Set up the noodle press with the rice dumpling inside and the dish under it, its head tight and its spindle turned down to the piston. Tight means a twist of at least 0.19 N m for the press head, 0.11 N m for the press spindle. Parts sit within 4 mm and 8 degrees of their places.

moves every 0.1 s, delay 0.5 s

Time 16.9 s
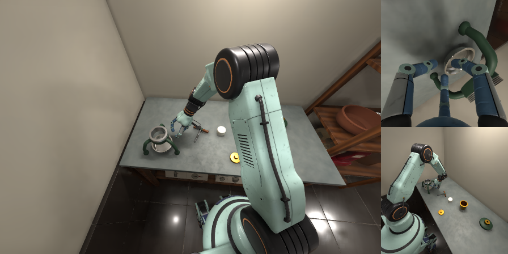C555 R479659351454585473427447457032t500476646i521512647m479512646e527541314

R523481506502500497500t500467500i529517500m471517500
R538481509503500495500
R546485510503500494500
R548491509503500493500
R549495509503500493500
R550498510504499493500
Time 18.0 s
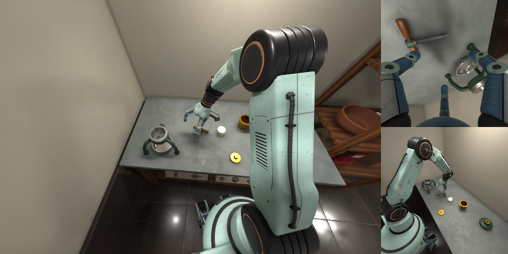C555 R510649358466592481421461454104t500440646i552530647m448530646e540531308

R553498510504500493500
R554498510504500493500
R554498510504500492500
R552499510504500492500
R550499510504500492500
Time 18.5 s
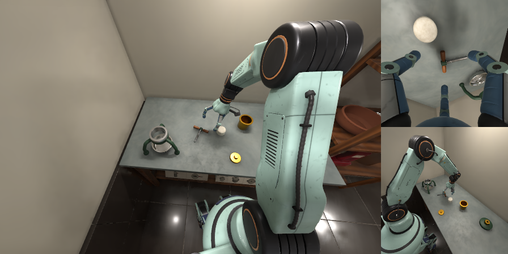C555 R538648364478597488416475451104t500440646i552530647m448530646e549529307

R548499510504500493500
R546499509504500493500
R540501508503500494500
R532503506502500495500
R518502504
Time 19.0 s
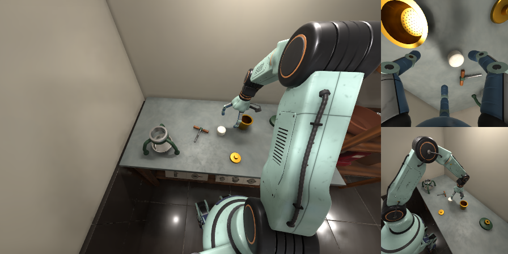C555 R567647370491599495414489450104t500440646i552530647m448530646e558530307

R507502502
hold
hold
hold
hold
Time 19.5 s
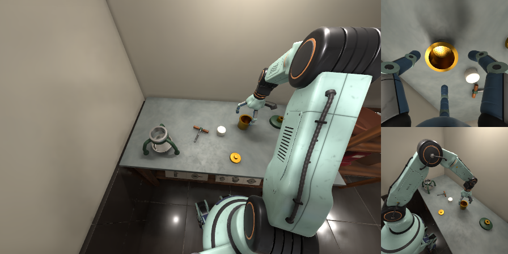C555 R586647374499600500413499450104t500440646i552530647m448530646e564532308

hold
R499505501
R499510501
R500517500
R501522500
R501522500
R500518500
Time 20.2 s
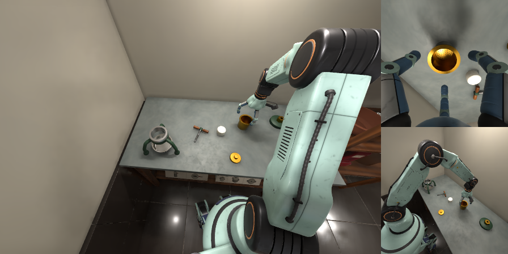C555 R587648374500600500413499450104t500440646i552530647m448530646e565533309

R500511500
hold
R500501501
hold
hold
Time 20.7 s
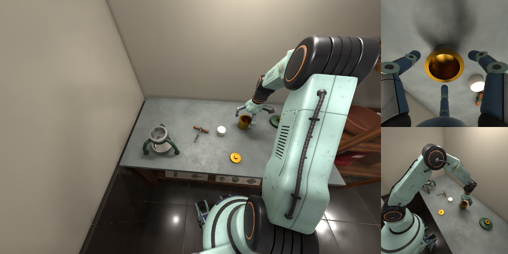C555 R587658374499600500413499450104t500440646i552530647m448530646e566538313

hold
R500501500
hold
R500500500
hold
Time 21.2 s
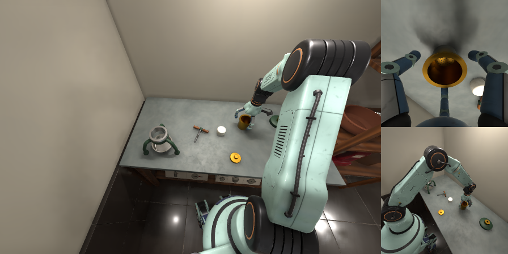C555 R587660374499600500413499450104t500440646i552530647m448530646e566538314

Rt500509500i496498500m506497500
Rt500515500i490494500m511494500
Rm511494500
Rt500506500i490494500m511494500
Ri490494500m510494500
Rt500506500i493496500m505497500
Rt500505499i496498499m503498499
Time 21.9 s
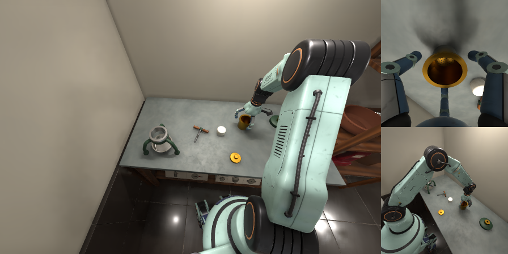C555 R587660374499600500413499450092t500448647i548528647m453527646e566539314

Rt500509499i491495498m509495498
Rt500512498i485491496m515491496
hold
R500498500
R499491499i487492497
R497481498
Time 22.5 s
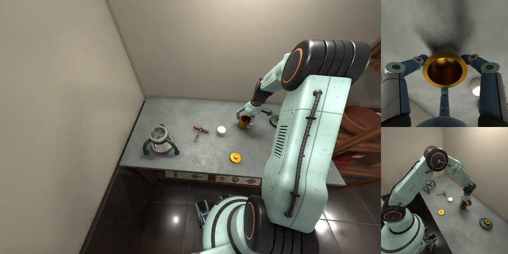C555 R587660374499600500413499450068t500457646i537521647m464521646e566539314

R493466498
R489453497
R489456498
R491467499
R495482500
hold
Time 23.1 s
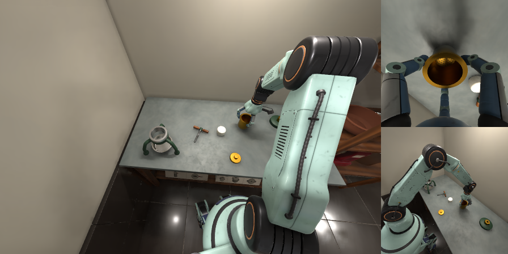C555 R585653374500600500413499450067t500457646i536521646m465521646e564534310

hold
hold
hold
R498489499i486493497m513493497
R494478497
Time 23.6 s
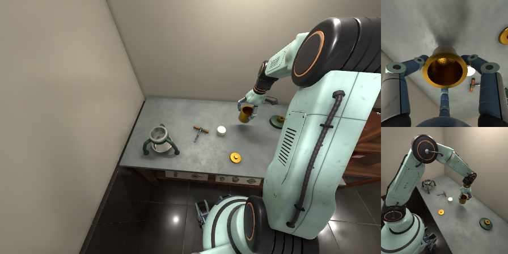C555 R581639373500600500413500450067t500457646i536521646m465521646e561528304

R483467494
R471463491
R459467489
R452476487
R449484485
R449490485500500500500
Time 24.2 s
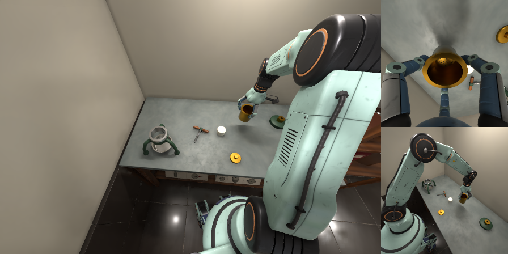C555 R579633372500600500413499450067t500458646i536521646m465521646e559524299

R449494487
R450497488
R450499487
R450499486
R449499485
